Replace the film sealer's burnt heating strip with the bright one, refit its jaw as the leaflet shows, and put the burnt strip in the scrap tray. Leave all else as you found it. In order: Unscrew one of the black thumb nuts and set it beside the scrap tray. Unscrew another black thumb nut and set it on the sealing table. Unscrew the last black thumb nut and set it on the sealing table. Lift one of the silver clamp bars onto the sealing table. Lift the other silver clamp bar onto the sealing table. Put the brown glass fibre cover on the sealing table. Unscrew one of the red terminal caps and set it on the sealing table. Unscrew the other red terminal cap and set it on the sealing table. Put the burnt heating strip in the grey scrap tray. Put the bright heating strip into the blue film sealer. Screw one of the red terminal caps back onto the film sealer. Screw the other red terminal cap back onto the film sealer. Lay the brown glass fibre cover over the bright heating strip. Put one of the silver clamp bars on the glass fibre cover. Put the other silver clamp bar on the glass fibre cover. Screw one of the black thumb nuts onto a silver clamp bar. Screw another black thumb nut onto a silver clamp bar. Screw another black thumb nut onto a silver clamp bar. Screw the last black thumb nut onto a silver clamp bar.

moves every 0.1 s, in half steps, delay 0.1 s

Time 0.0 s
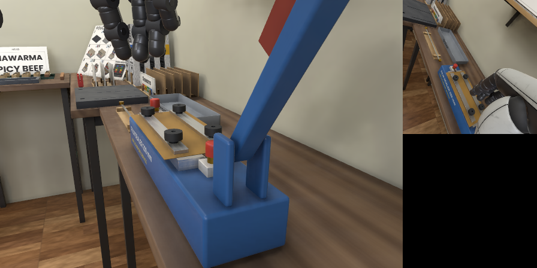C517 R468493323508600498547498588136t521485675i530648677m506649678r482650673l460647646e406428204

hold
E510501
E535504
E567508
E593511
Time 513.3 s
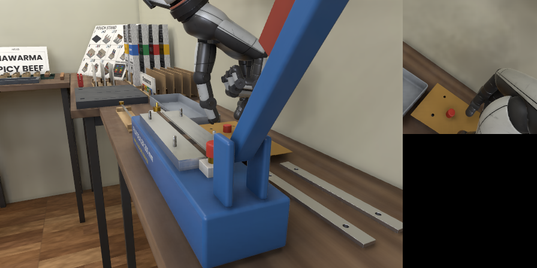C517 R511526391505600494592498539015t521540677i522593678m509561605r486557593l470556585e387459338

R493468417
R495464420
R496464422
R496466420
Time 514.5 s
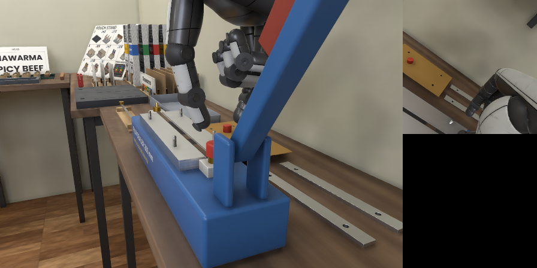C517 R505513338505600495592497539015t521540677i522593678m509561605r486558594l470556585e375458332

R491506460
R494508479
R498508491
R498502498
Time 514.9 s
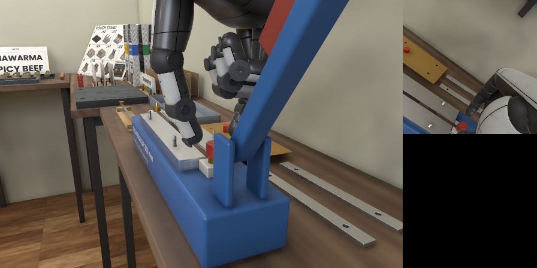C517 R503514328505600494592498539015t521540677i522593678m509561605r486558594l470556585e375458332

hold
hold
hold
hold
hold
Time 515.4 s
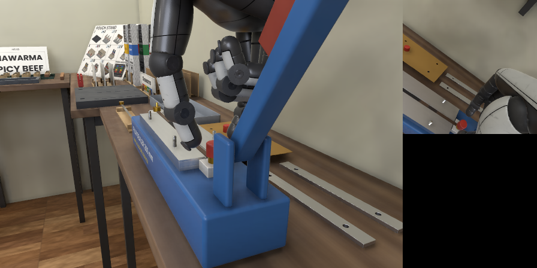C517 R503514328505600494592498539015t521540677i522593678m509561605r486558594l470556585e375458332

R500500502
hold
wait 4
R498502502
R495506503
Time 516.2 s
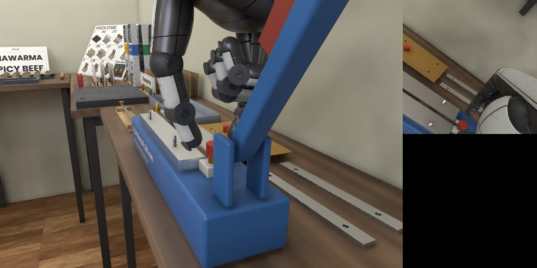C517 R503515328505600494592498539015t521540677i522593678m509561605r486558594l470556585e375458332

R497510504
R498510502
R498510502
R498508502
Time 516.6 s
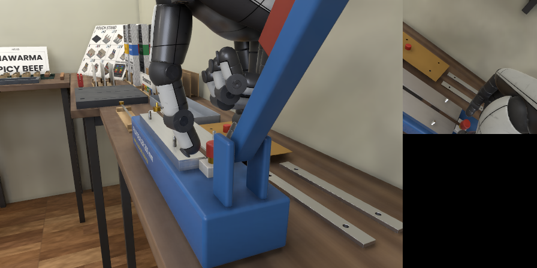C517 R503517329504600494592498539015t521540677i522593678m509561605r486558594l470556585e375458332

R498506502
R498502502
hold
hold
hold
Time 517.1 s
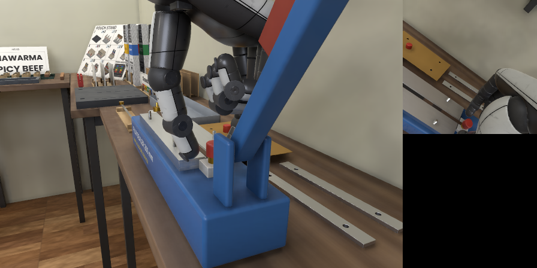C517 R502518329505600494592498539015t521540677i522593678m509561605r486558594l470556585e374458332

R500500498
R501500496
R501500496
R501500496
R500500498
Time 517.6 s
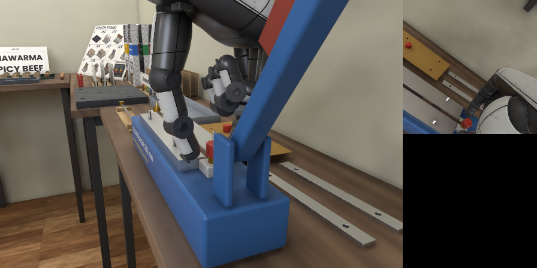C517 R503518329504600494592498539015t521540677i522593678m509561605r486558594l470556585e375458332

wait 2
Rt500506500i500495500
hold
Rt500506500i500495500
Rt500505500i500495500
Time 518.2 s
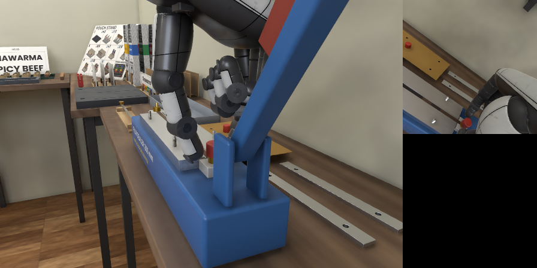C517 R503518328504600494592498539009t521545677i522589678m509561605r486558594l470556585e375458332

Rt500505500i501495500
Rt500505500i501494500
Rt500504499i500496499
Rt501510496i501490496m500501497r500500497l500500497
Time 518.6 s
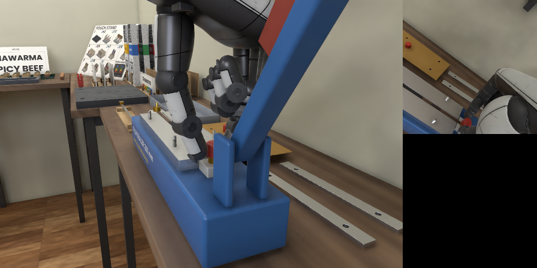C517 R503518328505600494592498539003t521549678i522585679m509561605r486558594l470556585e375458332

Rt501517494i502484494m500499495r500500496l501500496
Rt502518494i503483494m500500495r500500496l501501496
Rm500500495r500500496l501501496
Rm500500495r500500496
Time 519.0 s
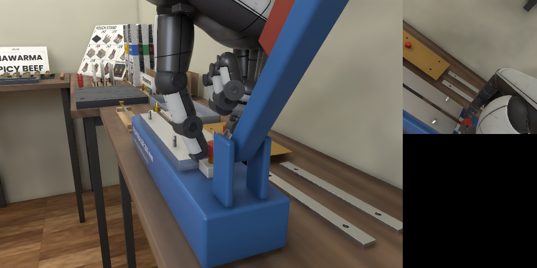C517 R503518329504600494592498539001t522550677i522583678m509561601r486557590l470556581e375458332

Rm500500496r500501496l500501497
Rt501515495i502486495m500500496r500501496l500501497
Rt501509497i501492497m500500496r500501496l500501497
Rt501508498i501493498m500500496r500501496l500501497
